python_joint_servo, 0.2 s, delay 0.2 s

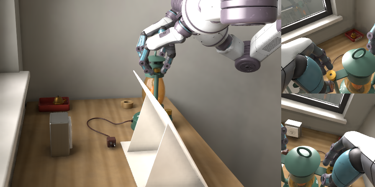R joints 27 47 5 125 50 -87 37, 598 -363 259, 3 26 -96, 99 -14 0, 25, tips 23 35 153, 33 76 153, 10 85 155. L joints 108 17 -101 114 47 -71 110, 605 -204 258, -2 -29 -96, -100 4 0, 26, tips 19 -36 152, 34 -85 155, 9 -80 153. Torso joints 525. Base. Camera 823 1136 598, -11 -95 -30, -99 11 3
right.servo_j([0.463, 0.823, 0.094, 2.181, 0.875, -1.525, 0.646])
right.gripper.move(0.025)
right.move_thumb(0.023, 0.035, 0.153)
right.move_index(0.033, 0.076, 0.153)
right.move_middle(0.010, 0.085, 0.155)
left.servo_j([1.889, 0.303, -1.761, 1.981, 0.824, -1.243, 1.919])
left.gripper.move(0.026)
left.move_thumb(0.019, -0.036, 0.152)
left.move_index(0.034, -0.085, 0.155)
left.move_middle(0.009, -0.080, 0.153)
torso.move(0.525)
base.move(0.000, 0.000, 0.000)

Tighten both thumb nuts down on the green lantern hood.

right.servo_j([0.546, 0.871, 0.068, 1.980, 1.312, -1.490, 0.042])
right.gripper.move(0.035)
right.move_thumb(0.021, 0.031, 0.154)
right.move_index(0.034, 0.085, 0.154)
right.move_middle(0.009, 0.085, 0.155)
left.servo_j([1.840, 0.089, -1.708, 1.872, 0.911, -1.804, 2.525])
left.gripper.move(0.034)
left.move_thumb(0.021, -0.031, 0.153)
left.move_index(0.034, -0.085, 0.154)
left.move_middle(0.009, -0.085, 0.154)
